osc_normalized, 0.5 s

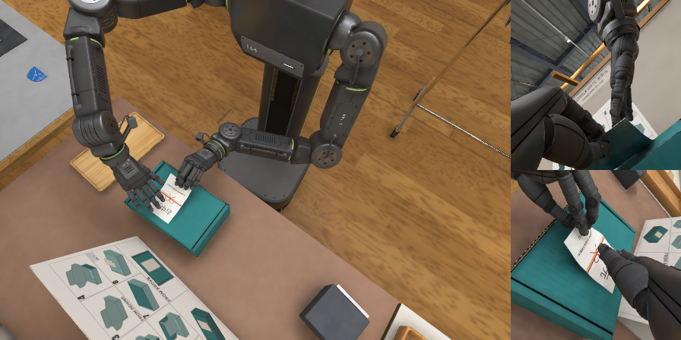R 577 -140 112, 2 -22 -98, 25 95 -21, 24, tips 47 87 62, 22 120 81, 3 127 88, -15 122 82, -34 103 72. L 525 -48 112, 91 -7 -40, -40 4 -92, 0, tips 13 -34 104, 17 -42 105, 4 -43 104, -10 -40 102, -23 -40 92. Base. Camera 709 240 861, -39 -16 -91, -50 87 6

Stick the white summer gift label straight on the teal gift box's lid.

[0.007, -0.013, -0.114, 0.000, 0.000, 0.000, 0.41, 0.000, 0.000, 0.000, 0.000, 0.000, 0.000, 0.000, 0.000, 0.000, 0.000, 0.000, 0.000, 0.000, 0.000, 0.000, 0.002, 0.003, 0.000, 0.000, 0.000, 0.000, 1.00, 0.000, 0.000, 0.000, 0.000, 0.000, 0.000, 0.000, 0.000, 0.000, 0.000, 0.000, 0.000, 0.000, 0.000, 0.000, 0.000, 0.000, 0.000]
